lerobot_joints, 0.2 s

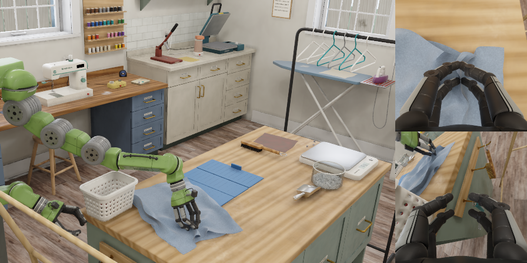R joints -51 -46 80 60 -4 -45 155, 444 180 936, 66 53 -53, 28 -83 -48, 28, tips 19 -22 146, 18 22 147, -18 22 147, -18 -22 147. L joints 28 59 2 33 40 -80 77, 751 477 939, 50 -4 -86, -8 -100 0, 0, tips 18 1 146, 18 -7 148, -18 -8 147, -18 7 148. Torso joints 729. Camera 1706 -711 1924, -58 73 -36, 77 64 5
{"right_j1.pos": -50.8, "right_j2.pos": -45.6, "right_j3.pos": 80.5, "right_j4.pos": 60.2, "right_j5.pos": -4.1, "right_j6.pos": -45.1, "right_j7.pos": 155.3, "right_grip.pos": 22, "right_thumb_x.pos": 18.6, "right_thumb_y.pos": -22.0, "right_thumb_z.pos": 146.3, "right_index_x.pos": 18.4, "right_index_y.pos": 22.0, "right_index_z.pos": 146.5, "right_middle_x.pos": -18.4, "right_middle_y.pos": 22.2, "right_middle_z.pos": 146.5, "right_ring_x.pos": -18.4, "right_ring_y.pos": -22.2, "right_ring_z.pos": 146.5, "left_j1.pos": 28.0, "left_j2.pos": 58.8, "left_j3.pos": 1.7, "left_j4.pos": 32.7, "left_j5.pos": 40.0, "left_j6.pos": -80.4, "left_j7.pos": 77.2, "left_grip.pos": 0, "left_thumb_x.pos": 18.4, "left_thumb_y.pos": 1.2, "left_thumb_z.pos": 146.3, "left_index_x.pos": 18.4, "left_index_y.pos": -7.4, "left_index_z.pos": 147.7, "left_middle_x.pos": -18.4, "left_middle_y.pos": -7.8, "left_middle_z.pos": 146.7, "left_ring_x.pos": -18.4, "left_ring_y.pos": 6.5, "left_ring_z.pos": 147.7, "t1.pos": 728.9}

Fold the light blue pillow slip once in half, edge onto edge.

{"right_j1.pos": -50.8, "right_j2.pos": -45.6, "right_j3.pos": 80.5, "right_j4.pos": 60.2, "right_j5.pos": -4.1, "right_j6.pos": -45.1, "right_j7.pos": 155.3, "right_grip.pos": 22, "right_thumb_x.pos": 18.6, "right_thumb_y.pos": -21.8, "right_thumb_z.pos": 146.3, "right_index_x.pos": 18.4, "right_index_y.pos": 21.9, "right_index_z.pos": 146.6, "right_middle_x.pos": -18.4, "right_middle_y.pos": 22.1, "right_middle_z.pos": 146.6, "right_ring_x.pos": -18.4, "right_ring_y.pos": -22.1, "right_ring_z.pos": 146.6, "left_j1.pos": 28.4, "left_j2.pos": 55.2, "left_j3.pos": 4.6, "left_j4.pos": 36.1, "left_j5.pos": 41.2, "left_j6.pos": -83.8, "left_j7.pos": 78.8, "left_grip.pos": 0, "left_thumb_x.pos": 18.4, "left_thumb_y.pos": -31.1, "left_thumb_z.pos": 121.4, "left_index_x.pos": 18.4, "left_index_y.pos": 39.9, "left_index_z.pos": 108.9, "left_middle_x.pos": -18.4, "left_middle_y.pos": 37.8, "left_middle_z.pos": 110.1, "left_ring_x.pos": -18.4, "left_ring_y.pos": -41.1, "left_ring_z.pos": 107.7, "t1.pos": 729.0}
